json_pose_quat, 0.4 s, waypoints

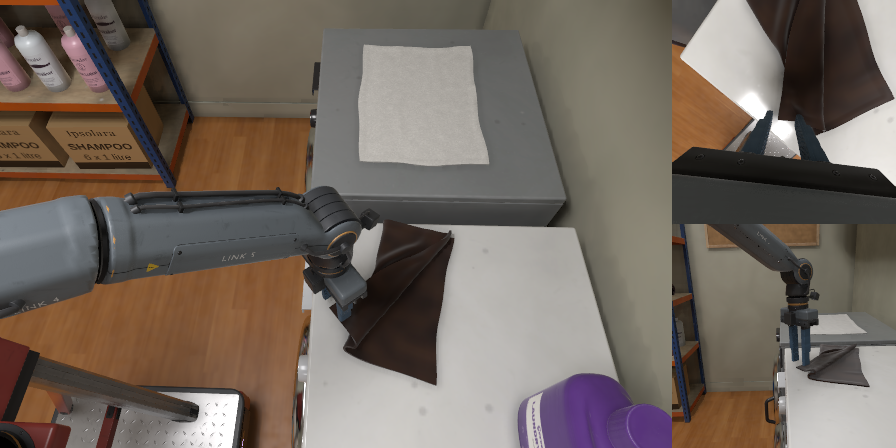R 597 302 882, 4 -4 -100, 59 -80 5, 42. Camera 619 6 1659, -3 52 -86, 100 3 -2
{"arm": {"position": [0.597, 0.302, 0.882], "rotation": [0.025, 0.950, 0.312, 0.012], "gripper": 0.042}}

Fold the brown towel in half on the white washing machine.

{"arm": {"position": [0.597, 0.308, 0.866], "rotation": [0.025, 0.949, 0.313, 0.010]}}
